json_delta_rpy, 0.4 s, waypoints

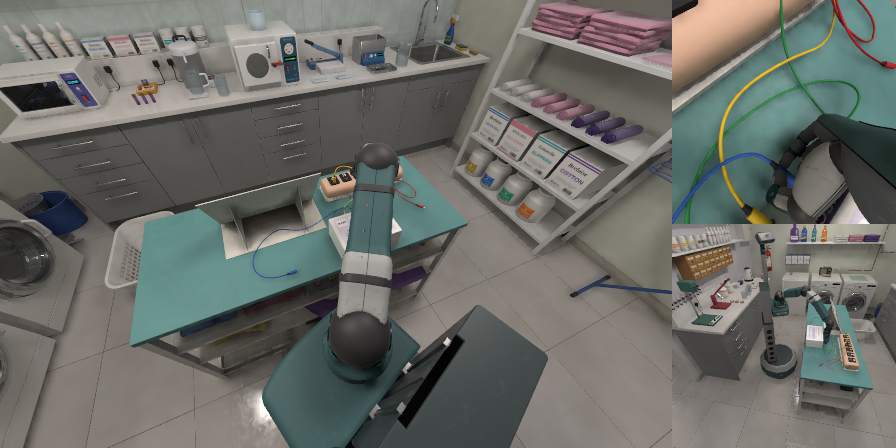R 439 -426 30, 15 62 -77, -29 -72 -63, 1, tips 18 34 107, 19 55 108, 6 45 63. Base. Head -44 50. Camera -4 120 815, 46 -44 -77, -69 -72 0

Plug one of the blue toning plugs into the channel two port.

{"arm": {"position": {"x": -5.9, "y": 1.1, "z": 1.2}, "rotation": {"roll": 1.1, "pitch": 1.0, "yaw": 0.7}, "grip": 0.00, "thumb": {"thumb_x": -0.5, "thumb_y": 7.1, "thumb_z": -3.3}, "index": {"index_x": 1.4, "index_y": -7.5, "index_z": -4.7}, "middle": {"middle_x": 0.0, "middle_y": 0.1, "middle_z": 0.0}}}
